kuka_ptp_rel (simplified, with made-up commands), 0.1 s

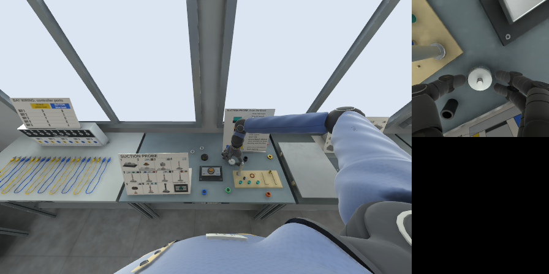R joints 68 47 -103 99 -63 -19 95, 660 -302 29, 0 1 -100, 72 69 0, 56, tips 0 -40 165, 15 38 167, -15 39 166. Torso joints 932. Base. Head -9 48. Camera 136 -20 946, 66 -10 -75, -16 -99 0

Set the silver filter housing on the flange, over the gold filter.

PTP_REL {A1 -0.31, A2 -0.17, A3 -0.03, A4 -0.41, A5 0.33, A6 -0.09, A7 -0.29}
GRIP(47.2)
SET_thumb({thumb_x 0.0, thumb_y 1.7, thumb_z -2.2})
